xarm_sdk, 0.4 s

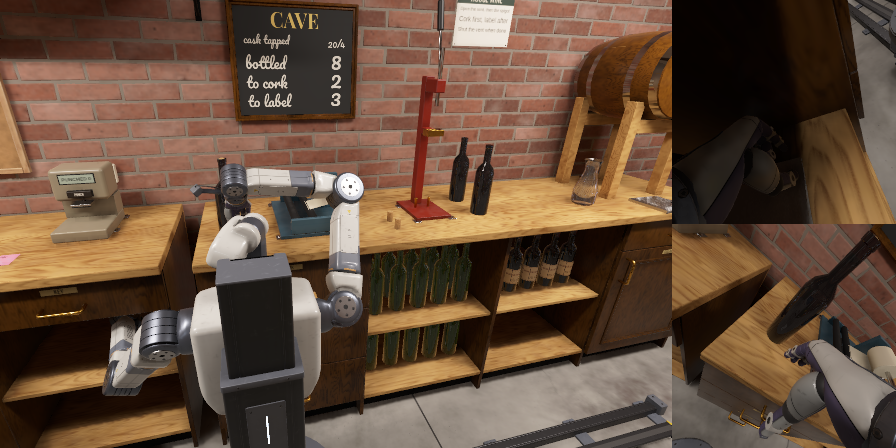R 364 42 1007, 0 0 -100, 100 0 0, 96, tips 15 -12 123, 21 106 124, 4 106 125, -13 107 122, -28 104 102. L 557 372 436, 0 1 -100, -36 93 1, 18, tips 15 -24 125, 15 -70 126, 6 -44 74, -10 -40 66, -21 -39 59. Base. Camera -723 4 1480, 89 -24 -39, -25 -97 1
right.set_servo_cartesian([363.8, 42.2, 1007.0, 180.0, 0.0, 90.0])
right.set_gripper_position(850)
right.move_thumb(15.0, -12.1, 123.1)
right.move_index(21.1, 105.7, 124.2)
right.move_middle(4.0, 106.3, 125.3)
right.move_ring(-12.5, 106.7, 121.6)
right.move_little(-28.1, 104.4, 102.2)
left.set_servo_cartesian([556.8, 372.2, 435.6, 179.5, -0.1, -159.1])
left.set_gripper_position(159)
left.move_thumb(15.1, -23.8, 124.5)
left.move_index(15.0, -69.9, 125.6)
left.move_middle(6.2, -43.5, 74.3)
left.move_ring(-9.8, -40.0, 66.1)
left.move_little(-21.5, -39.3, 59.3)
base.move(0.0, 0.0, 0.0)

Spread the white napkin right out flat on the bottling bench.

right.set_servo_cartesian([364.2, 42.5, 1006.9, 180.0, 0.0, 90.0])
right.move_thumb(14.9, -12.0, 123.1)
left.set_servo_cartesian([556.7, 372.1, 433.8, 179.7, -0.2, -159.2])
left.set_gripper_position(53)
left.move_thumb(15.0, -32.0, 124.7)
left.move_index(16.0, -59.9, 125.7)
left.move_middle(6.2, -43.6, 74.3)
left.move_ring(-9.9, -40.8, 65.9)
left.move_little(-21.3, -39.4, 59.2)
base.move(0.0, -0.1, 0.0)
